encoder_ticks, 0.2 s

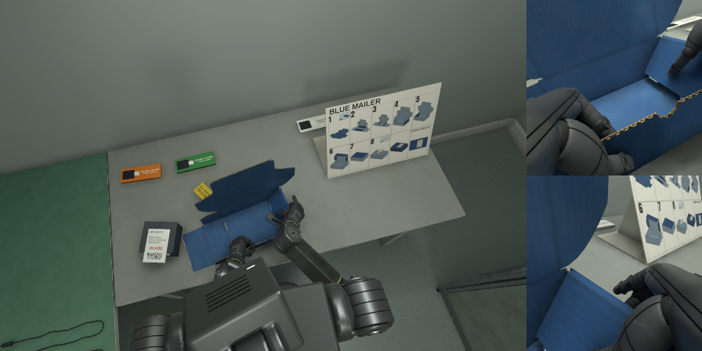R joints -8 16 -33 116 144 74 -72, 434 -141 848, 50 25 -83, 53 -85 7, 52, tips 16 4 104, 18 87 105, 4 50 105, -10 47 102, -23 76 91. L joints -25 11 -35 125 -18 -51 55, 319 5 841, 12 -46 -88, -99 -14 -7, 0, tips 13 -25 104, 17 -35 103, 4 -34 101, -10 -39 102, -23 -40 91. Torso joints 797. Base. Camera 90 -31 1947, 40 -4 -92, -17 -98 -3
1952,2232,1671,3370,3683,2894,1230,52,16,4,104,18,87,105,4,50,105,-10,47,102,-23,76,91,1763,2177,1651,3470,1842,1469,2679,0,13,-25,104,17,-35,103,4,-34,101,-10,-39,102,-23,-40,91,797,0,0,2048

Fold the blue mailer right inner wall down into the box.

1954,2232,1670,3367,3682,2892,1230,41,13,16,104,18,83,106,4,48,104,-11,61,102,-23,75,91,1763,2175,1651,3465,1840,1472,2680,0,15,-54,91,15,-19,93,5,-27,97,-10,-39,102,-23,-40,92,797,0,0,2048
